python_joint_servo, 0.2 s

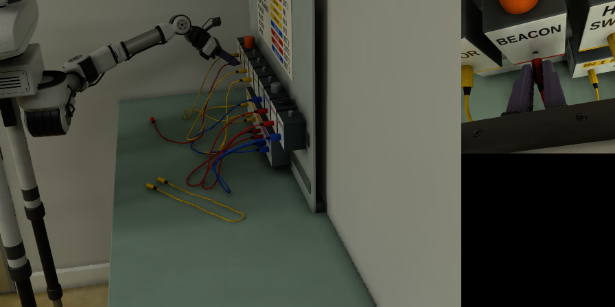R joints -85 89 74 72 83 57 16, 808 472 193, 76 -1 -64, -1 -100 0, 13. Torso joints 605. Base. Camera 531 -1659 871, 10 90 -43, 99 -14 -6
arm.servo_j([-1.479, 1.554, 1.293, 1.253, 1.446, 0.987, 0.286])
arm.gripper.move(0.013)
torso.move(0.605)
base.move(0.000, 0.000, 0.000)

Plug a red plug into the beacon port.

arm.servo_j([-1.458, 1.557, 1.295, 1.229, 1.448, 0.984, 0.289])
arm.gripper.move(0.000)
